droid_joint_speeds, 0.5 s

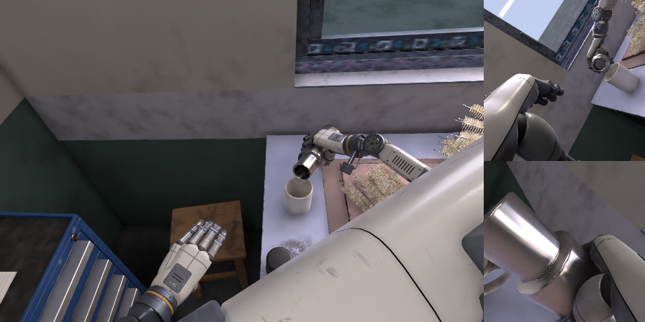R joints -2 48 5 75 91 -30 -47, 487 -421 91, 39 9 -92, 91 10 40, 54, tips -1 5 123, 22 73 124, 5 76 126, -12 84 122, -26 95 107. L joints 64 68 -95 124 -4 4 46, 385 39 221, 45 -46 -76, -7 83 -55, 96, tips 15 12 123, 21 -106 124, 4 -106 125, -13 -107 122, -28 -104 102. Torso joints 609. Camera 80 116 830, 56 -37 -74, -64 -76 -10

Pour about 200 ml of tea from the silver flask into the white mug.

[-0.06, 0.03, -0.01, 0.10, -0.12, 0.09, 0.09, 0.59, 0.000, 0.000, 0.000, 0.000, 0.000, 0.000, 0.000, 0.000, 0.000, 0.000, 0.000, 0.000, 0.000, 0.000, 0.000, 0.00, 0.00, 0.00, 0.00, 0.00, 0.00, 0.00, 0.00, 0.000, 0.000, 0.000, 0.000, 0.000, 0.000, 0.000, 0.000, 0.000, 0.000, 0.000, 0.000, 0.000, 0.000, 0.000, 0.000]
